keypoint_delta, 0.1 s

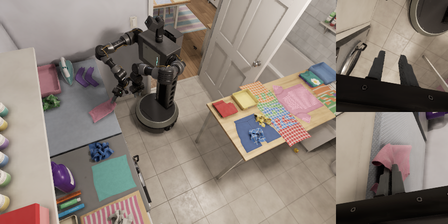R -354 1352 986, -41 48 -78, -23 -88 -42, 3. L -136 1235 987, 0 100 0, 77 0 64, 28. Base. Camera 2238, 8 83 56, 100 -9 0

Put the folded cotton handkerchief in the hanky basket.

R491475489502505505503514507 L500500500 B500500500
